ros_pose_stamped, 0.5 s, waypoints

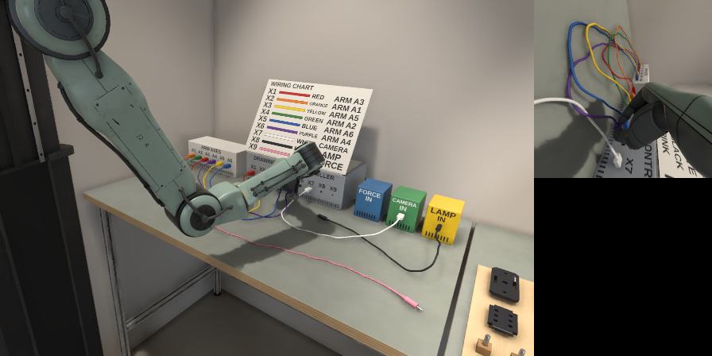R 325 601 60, 19 67 -72, -94 33 6, 4, tips 20 40 149, 22 72 150, 8 54 76, -14 52 68. Base. Camera 514 -430 493, -24 90 -36, 96 27 4
pose: {position: {x: 0.3251, y: 0.6014, z: 0.0604}, orientation: {x: -0.527, y: 0.762, z: 0.240, w: 0.288}}
gripper: {position: 0.0036}
thumb: {thumb_x: 0.0200, thumb_y: 0.0399, thumb_z: 0.1489}
index: {index_x: 0.0216, index_y: 0.0716, index_z: 0.1502}
middle: {middle_x: 0.0082, middle_y: 0.0536, middle_z: 0.0760}
ring: {ring_x: -0.0136, ring_y: 0.0516, ring_z: 0.0677}
base: {forward: 0.0000, left: 0.0000, turn_left: 0.000}

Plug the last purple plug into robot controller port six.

pose: {position: {x: 0.3180, y: 0.5833, z: 0.0599}, orientation: {x: -0.527, y: 0.764, z: 0.240, w: 0.284}}
gripper: {position: 0.0000}
thumb: {thumb_x: 0.0215, thumb_y: 0.0468, thumb_z: 0.1473}
index: {index_x: 0.0225, index_y: 0.0652, index_z: 0.1484}
middle: {middle_x: 0.0082, middle_y: 0.0536, middle_z: 0.0764}
ring: {ring_x: -0.0135, ring_y: 0.0516, ring_z: 0.0680}
